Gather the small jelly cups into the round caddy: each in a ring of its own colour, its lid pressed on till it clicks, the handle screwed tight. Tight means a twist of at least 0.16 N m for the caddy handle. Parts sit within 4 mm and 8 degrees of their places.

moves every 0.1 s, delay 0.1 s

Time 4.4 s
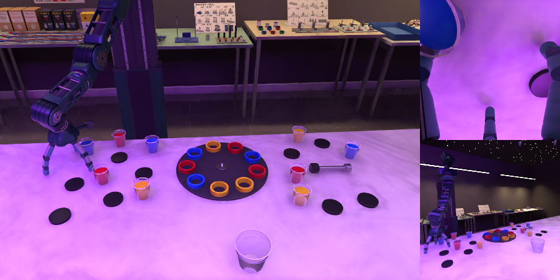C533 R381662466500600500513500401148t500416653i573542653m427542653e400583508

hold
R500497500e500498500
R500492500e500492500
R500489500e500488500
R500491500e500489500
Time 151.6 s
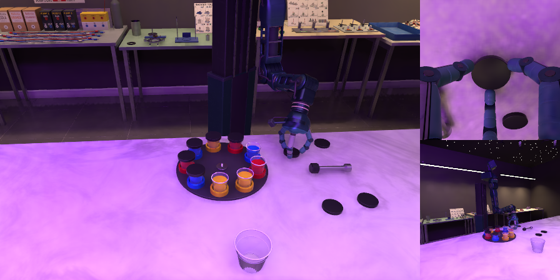C533 R578661485500600500544500590056t500465652i533519652m469518653e566616562

R495461499500501501500
R487457496500504501500
R475463493500508500500
R462478490500513500500
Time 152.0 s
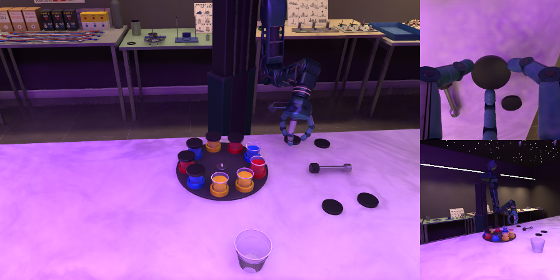C533 R576646484500600500546501589056t500465652i533519652m469518653e567616557

R453490488501515500500
R450497487501516500500
R452499487500515501500
R457500489500513501500
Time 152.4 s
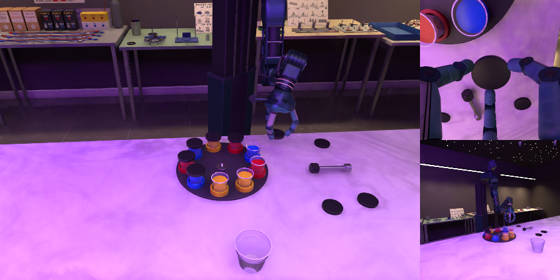C533 R557640479501600500564499577056t500465652i533519652m469518653e564614550

R466500491500510501500
R475500494500507501500
R485500496500504501500
R493500498
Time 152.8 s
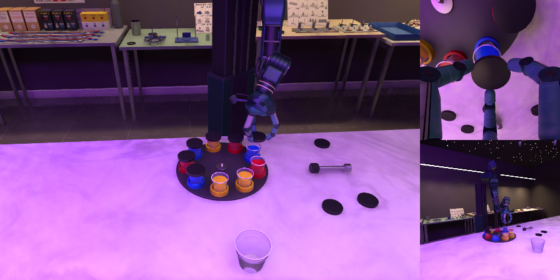C533 R542640475500600500575499566056t500465652i533519652m469518653e561613545

hold
hold
hold
hold
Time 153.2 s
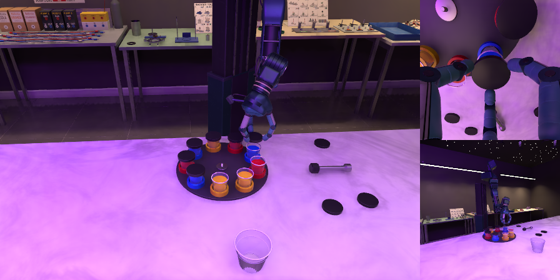C533 R540640475500600500576500565056t500465652i533519652m469518653e560613544

R501506500
R501514500
R501518500
R500518500499500500500
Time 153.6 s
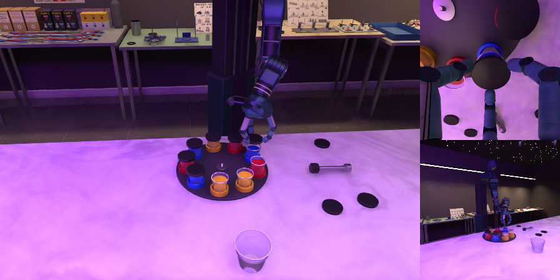C533 R540643475500600500576500565056t500465652i533519652m469518653e560613545

R500515500
R500510500
R500505500
R500502500
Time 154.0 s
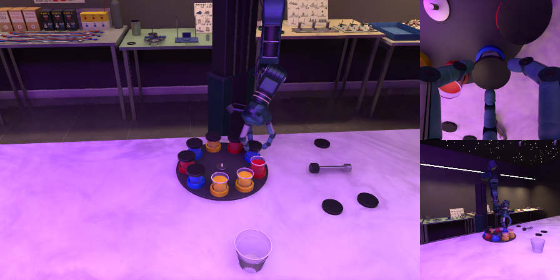C533 R540649475500600500576500565056t500465652i533519652m469518653e561614548

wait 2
R500500500t500501500i498499500m502499500
R500499500t500501500i500500501m500500501
Rt500499500i501501500m499501500
R501497500t500498500i501501500m499501500
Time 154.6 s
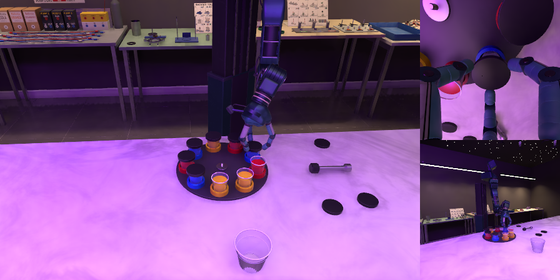C533 R540649475500600500576500565058t500464652i533519653m468519653e561614548

R502489500t500497500i502501500m498501500
R505481501500499500500t500497500i503502500m497502500
R516480506500495500500t500494500i505503500m494503500
R529482512500492500500i503502499
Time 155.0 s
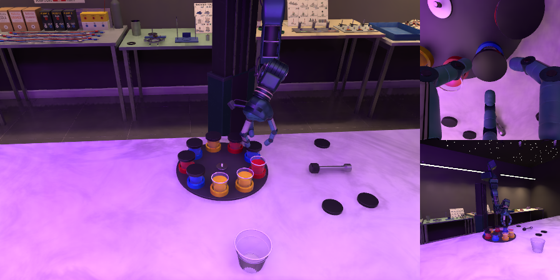C533 R542644475500600499575501566063t500461652i536521653m466520653e561613547

R540489516501489500500t500496500
R546496518501486500500i501500500
R548500518500485499500
R548501518500484499500
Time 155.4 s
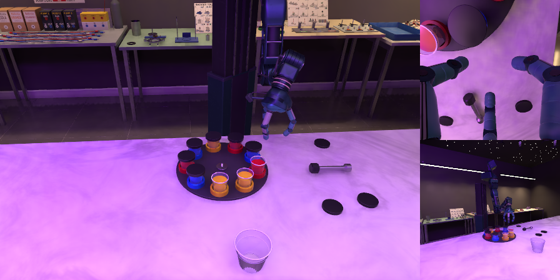C533 R562640483499600499560501580072t500456652i538522652m462522653e565615554

R548501518501484499500
R548500518501483499500
R547500518500483499500
R547501518500483499500
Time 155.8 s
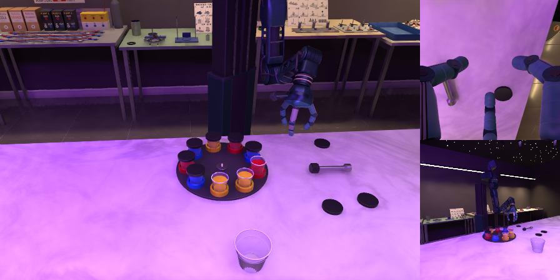C533 R583640491499600499538501593072t500456652i539522653m462522653e568616560

R547501517501483499500
R546501517501483500500
R545505517500483500500
R543512516500484499500
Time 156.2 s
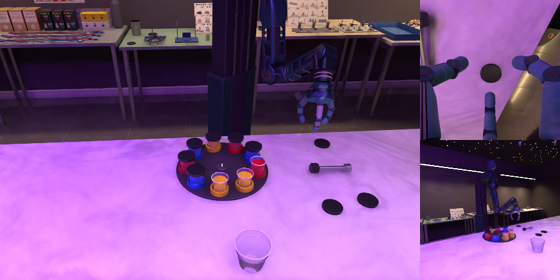C533 R600640498499600500516501599072t500456652i539522653m462522653e570616561

R532522512501488499500
R519529507501493499500
R508528503
R502521500
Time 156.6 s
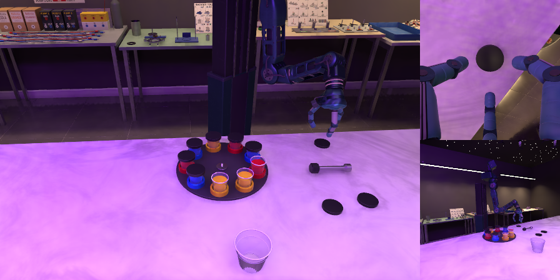C533 R612650502499600500501500600072t500456652i539522653m462522653e570616563

R500511500
hold
R500500500
hold
R500501500i499499500m501499499
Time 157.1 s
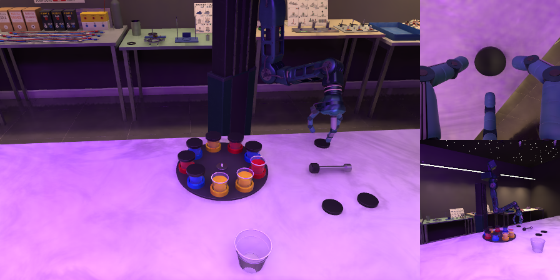C533 R612654502500600500501500600072t500456652i539522653m462522653e569616565

R499507500
R499513499
R499518499
R500519500
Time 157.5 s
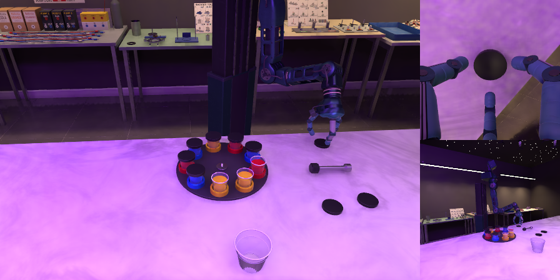C533 R612659502500600500501500600070t500456652i538522653m463521652e568616566

R500516500
R500511500
hold
hold
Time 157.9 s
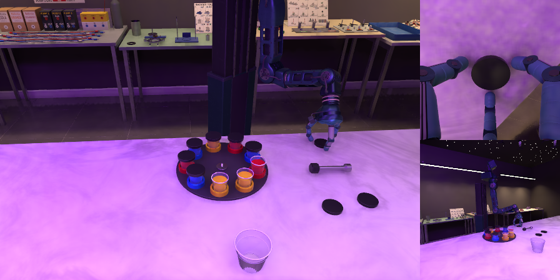C533 R612664502500600500501500600070t500456652i537522652m463521652e567616566

R500501500
hold
Rt500502500i498499500m502499500
Rt500505500i496498500m504498500
R500500500
Rt500505500i496498500m504498500
Rt500505500i496498500m504498500
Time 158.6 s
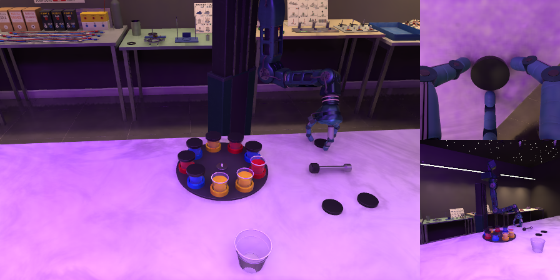C533 R612664502500600500501500600064t500460652i535520652m466520652e567616566

Rt500505500i496498500m504498500
Rt500505500i496498500m504498500
Rt500501500i499499500m501500500
R500499500t500502499i496498499m503498499
R500492500
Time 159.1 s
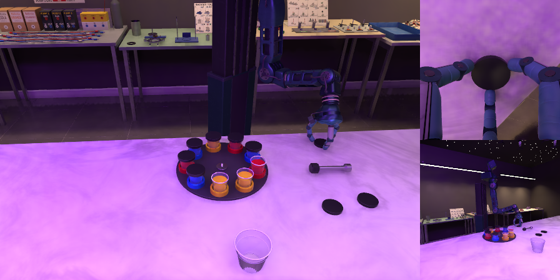C533 R612664502500600500501500600057t500464653i533519653m468518652e567617566

R500483500
R500471500
R498462499500501500500
R492458494500505500500
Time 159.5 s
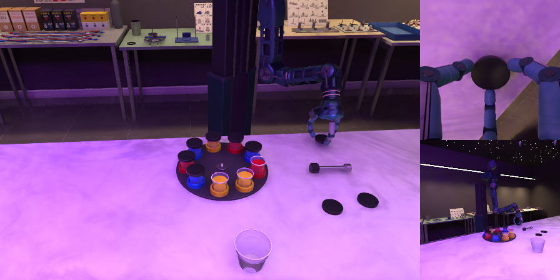C533 R612655502500600500501500600056t500464652i532519652m469518652e569616565

R484460488500510500500
R477473484500515500500
R473486481500517500500
R471495480500518500500
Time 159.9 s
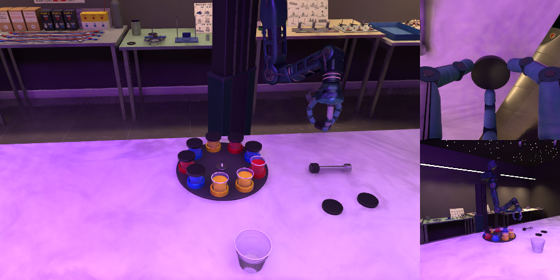C533 R606641498501600499515501599056t500464652i532519652m469518652e572616560

R470499480501519501500
R470500480500518501500
R471500480500518501500
R470500479500518501500
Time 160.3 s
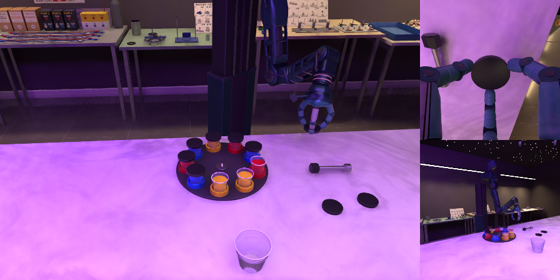C533 R591640488501600500544500590056t500464652i532519652m469518652e572615554

R469500479500518500500
R469500479500518500500
R468500478500518501500
R467499477499519501500
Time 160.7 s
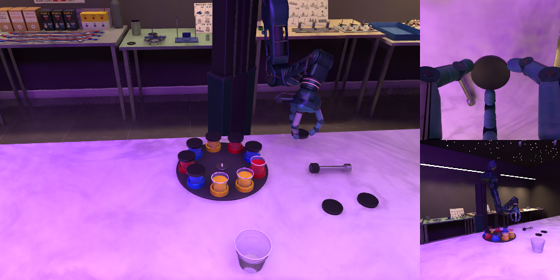C533 R580640480501600500564499577056t500464652i532519652m469518652e571613548

R467499477499519500500
R466500477500518500500
R465500476500518501500
R464500475500518501500
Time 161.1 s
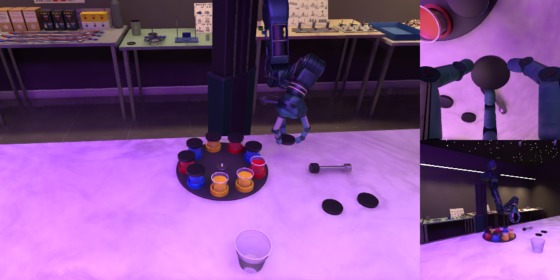C533 R565640470501600500583499556056t500464652i532519652m469518652e569610538

R463500475499518501500
R465499476499517500500
R469499478500514500500
R475499483500511501500
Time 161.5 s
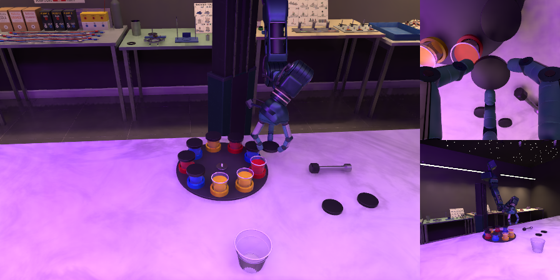C533 R550640459501600500595499532056t500464652i532519652m469518652e564605527

R482500489499508501500
R491500494
R498500499500501500500
hold
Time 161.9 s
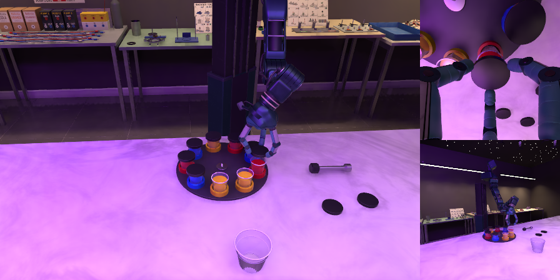C533 R541640454500600500598500520056t500464652i532519652m469518652e561601521

hold
hold
hold
R500506500
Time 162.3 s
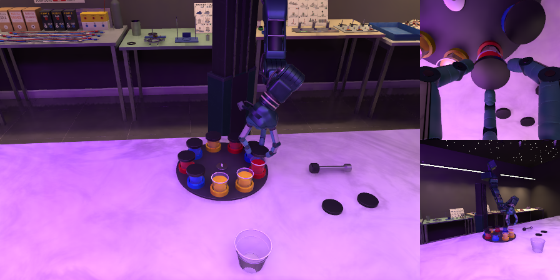C533 R542640454500600500598500520056t500464652i532519652m469518652e561601521

R500513500
R500518500
R500519500
R500516500
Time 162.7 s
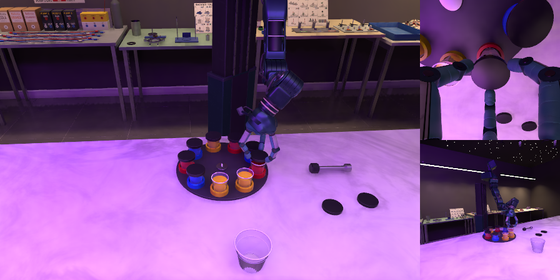C533 R542646454500600500598500520056t500464652i532519652m469518652e561601522

R500510500
R500505500
hold
hold
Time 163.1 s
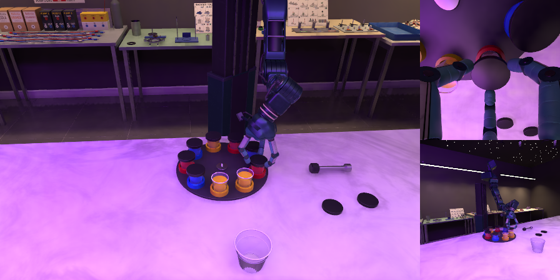C533 R542649454500600500598500520056t500464652i532519652m469518652e561602522

R500500500i498499500m502498500
R500499500t500501500i499500500m501499500
R500498500t500499500i501500500m499500500
R500496500t500498500i501501500m499501500
R500488500t500498500i502501500m498501500
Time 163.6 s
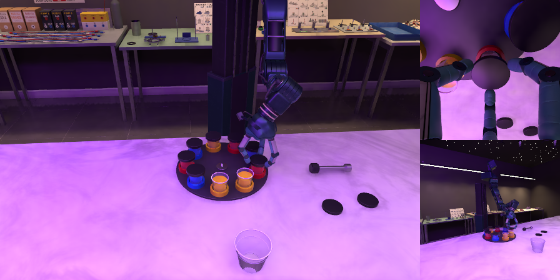C533 R542648454500600500598500520059t500463652i533519653m468519652e561602522

R500478500t500497500i502501500m498501500
R501466499t500494500i505503500m495503500
R503458498500498500500t500494500
R510459492500492500500m496502500
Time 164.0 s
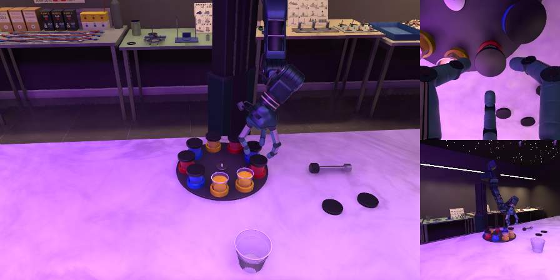C533 R542637453500600499598500521066t500459652i536521653m465520652e561601521

R518466487501486500500
R523479483501483500500
R525490482500481500500
R525497482500481500500
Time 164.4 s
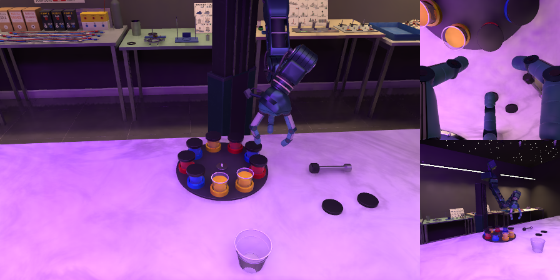C533 R551625447500600500590500544072t500456652i538522652m462522652e565596514

R525499482500482500500
R525500482499482500500
R525500481499482500500
R526500481499482500500
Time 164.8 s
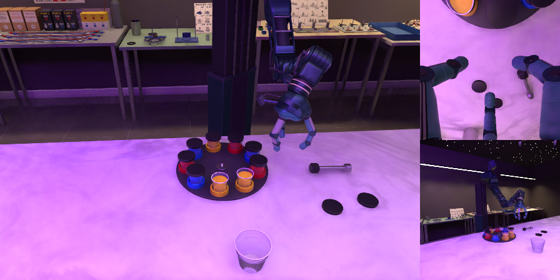C533 R562625439500600500574500567072t500456652i538522652m462522652e569592511

R526500481500481500500
R526500481500481499500
R526500481499482499500
R527500481499482500500
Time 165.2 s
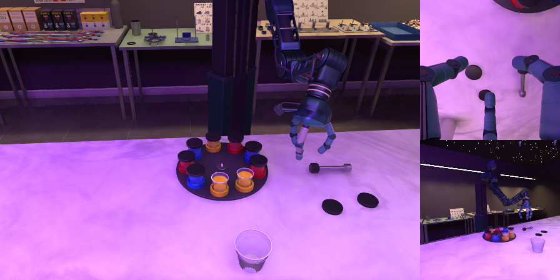C533 R572625431500600501556500583072t500456652i538522652m462522652e572589508

R527499480499481500500
R527499480499482500500
R527500480499482499500
R525500482500483499500
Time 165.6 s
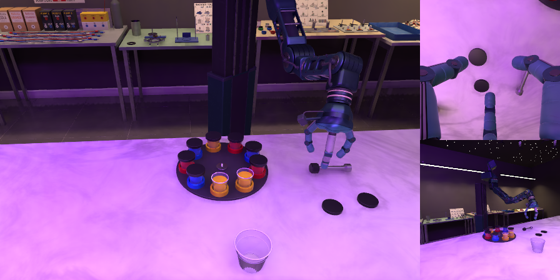C533 R584625423499600500531500595072t500456652i538522652m462522652e576583503

R522499484500485500500
R517499487499489500500
R512500491499492499500
R506500496
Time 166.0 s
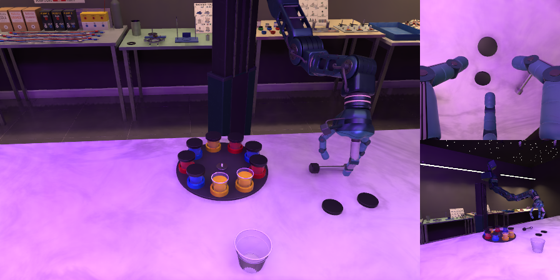C533 R592625416500600500511500599072t500456652i538522652m462522652e580574498

hold
hold
R500500500
hold
hold
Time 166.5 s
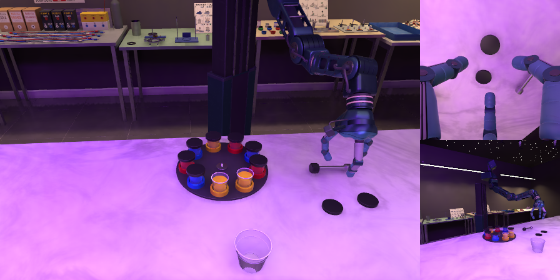C533 R593625416500600500509500600072t500456652i538522652m462522652e580573498

R500504500e500504500
R500510500e500511500
R500518500e500518500
R500523500e500522500
